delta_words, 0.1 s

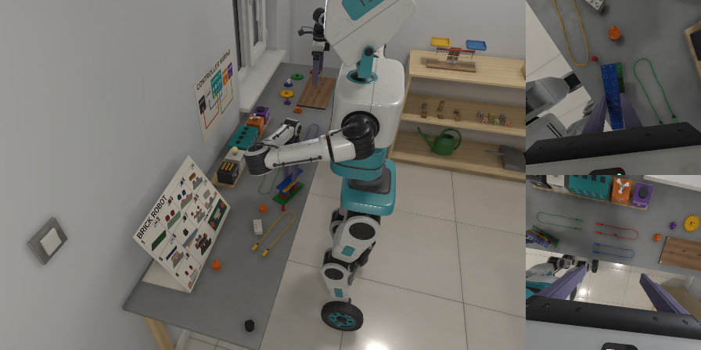R 228 802 1573, 0 100 0, 27 0 96, 128. L 86 1075 1176, 0 100 0, -78 0 63, 31. Base. Camera 1897, -2 67 74, 100 3 0

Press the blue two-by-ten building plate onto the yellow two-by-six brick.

R right 0 L left 1 down 4 near 1 tipaway 0 close 10 B500500500
